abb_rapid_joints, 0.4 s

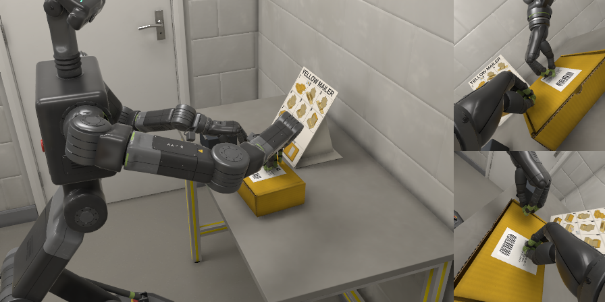R joints 74 18 -79 61 104 -63 -58, 541 -15 893, 0 1 -100, -1 100 1, 0, tips 13 45 123, 21 49 125, 4 50 124, -12 51 122, -28 53 109. L joints 21 30 -42 119 -1 -56 41, 485 83 908, 46 -14 -88, -84 26 -48, 0, tips 15 -43 124, 22 -51 126, 5 -50 125, -12 -51 122, -27 -53 109. Torso joints 326. Base. Camera 24 -1335 1802, 24 82 -51, 96 -29 -3
T_ROB_R: MoveAbsJ [73.6,18.2,-79.5,60.8,103.9,-63.0,-57.6], vmax, fine, tool0;
T_ROB_R: g_MoveTo 0.0;
T_ROB_R: Set_thumb [13.5,44.8,123.0];
T_ROB_R: Set_index [21.5,49.5,124.9];
T_ROB_R: Set_middle [4.5,50.0,124.4];
T_ROB_R: Set_ring [-12.4,50.8,121.7];
T_ROB_R: Set_little [-27.7,53.3,109.3];
T_ROB_L: MoveAbsJ [21.2,30.0,-41.8,119.3,-1.3,-56.5,40.7], vmax, fine, tool0;
T_ROB_L: g_MoveTo 0.0;
T_ROB_L: Set_thumb [14.8,-42.9,123.9];
T_ROB_L: Set_index [21.7,-51.2,125.6];
T_ROB_L: Set_middle [4.6,-49.8,125.1];
T_ROB_L: Set_ring [-12.3,-51.3,121.6];
T_ROB_L: Set_little [-27.5,-53.0,109.2];
Set_torso [325.9];
Set_base [0.0,0.0,0.0];

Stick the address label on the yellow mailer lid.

T_ROB_R: MoveAbsJ [73.1,17.9,-79.8,60.2,103.7,-62.9,-58.1], vmax, fine, tool0;
T_ROB_R: Set_thumb [17.0,60.6,116.3];
T_ROB_R: Set_index [20.3,40.2,120.5];
T_ROB_R: Set_middle [3.9,46.6,123.0];
T_ROB_R: Set_ring [-12.4,50.5,121.7];
T_ROB_R: Set_little [-27.6,53.2,109.3];
T_ROB_L: MoveAbsJ [21.5,30.6,-42.1,117.4,0.2,-54.5,40.1], vmax, fine, tool0;
T_ROB_L: Set_thumb [15.7,-52.3,120.4];
T_ROB_L: Set_index [20.6,-44.3,122.8];
T_ROB_L: Set_middle [4.7,-47.4,124.1];
T_ROB_L: Set_ring [-12.2,-51.9,121.6];
T_ROB_L: Set_little [-27.5,-53.1,109.1];
Set_base [0.1,0.3,0.0];
